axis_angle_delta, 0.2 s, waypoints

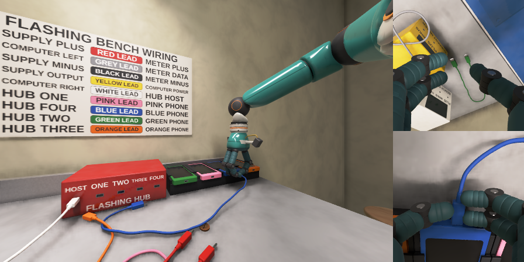R 374 -476 35, -2 5 -100, 20 98 5, 7, tips 0 -13 129, 12 10 130, -12 11 131. L 335 436 235, 19 9 -98, -44 90 0, 24, tips 0 21 146, 12 -20 147, -12 -20 147. Base. Head -45 0. Camera 162 -63 187, 71 -71 0, -71 -71 0

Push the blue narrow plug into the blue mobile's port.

right position: 0.4 -0.1 0.0; rotation: -0.10 -0.99 -0.05 0.2; gripper: 0.0; thumb: 0.0 0.7 -0.4; index: 0.0 -0.5 -0.2; middle: 0.0 -0.7 -0.3
left position: 0.1 0.0 0.0; rotation: -0.29 0.72 0.63 0.5; gripper: 2.4; thumb: 0.0 -0.1 0.0; index: 0.0 0.0 -0.1; middle: 0.0 0.0 0.0
base: 0.0 0.0 0.0
head: 0.4 0.0
